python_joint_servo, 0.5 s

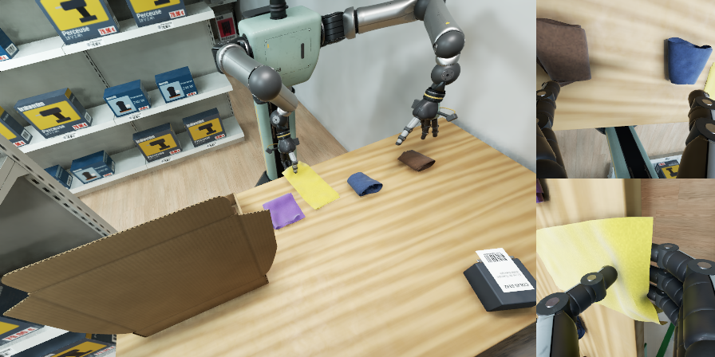R joints 99 -3 -139 135 -76 -51 53, 392 -110 14, 57 0 -82, -82 0 -57, 20, tips 0 -18 143, 23 20 146, 0 21 146, -23 20 146. L joints 112 55 -116 95 -65 19 -130, 581 301 166, 12 -27 -95, 11 -95 29, 126, tips 0 75 145, 23 -102 129, 0 -74 147, -23 -102 129. Torso joints 734. Base. Camera 1082 -391 805, -65 15 -74, 35 93 -12
right.servo_j([1.723, -0.048, -2.422, 2.364, -1.324, -0.895, 0.931])
right.gripper.move(0.020)
right.move_thumb(0.000, -0.018, 0.143)
right.move_index(0.023, 0.020, 0.146)
right.move_middle(0.000, 0.021, 0.146)
right.move_ring(-0.023, 0.020, 0.146)
left.servo_j([1.955, 0.965, -2.025, 1.665, -1.132, 0.331, -2.270])
left.gripper.move(0.126)
left.move_thumb(0.000, 0.075, 0.145)
left.move_index(0.023, -0.102, 0.129)
left.move_middle(0.000, -0.074, 0.147)
left.move_ring(-0.023, -0.102, 0.129)
torso.move(0.734)
base.move(0.000, 0.000, 0.000)

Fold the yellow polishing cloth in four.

right.servo_j([1.759, -0.086, -2.428, 2.395, -1.325, -0.872, 0.989])
right.gripper.move(0.018)
right.move_thumb(0.000, -0.020, 0.145)
right.move_index(0.023, 0.017, 0.147)
right.move_middle(0.000, 0.019, 0.146)
right.move_ring(-0.023, 0.018, 0.147)
left.servo_j([1.954, 0.964, -2.025, 1.664, -1.130, 0.330, -2.269])
torso.move(0.735)
